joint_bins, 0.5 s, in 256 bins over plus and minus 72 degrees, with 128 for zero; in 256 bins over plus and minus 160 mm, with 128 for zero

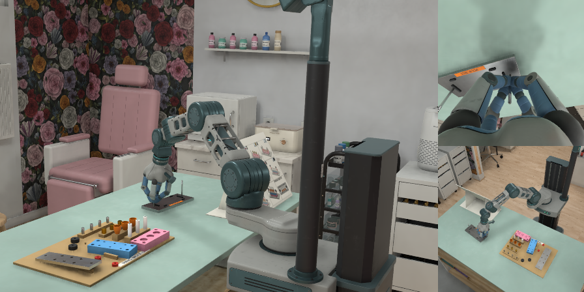R joints 14 10 45 75 0 44 -46, 723 -261 896, 24 -11 -96, 90 39 19, 0, tips 0 -8 156, 6 0 155, 0 10 157, -13 0 158. Torso joints 593. Base. Camera -504 1385 1522, 49 -85 -20, -86 -50 3

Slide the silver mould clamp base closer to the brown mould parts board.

119 131 107 165 130 112 133 0 128 128 128 128 128 128 127 129 128 128 128 127 128 128 128 128
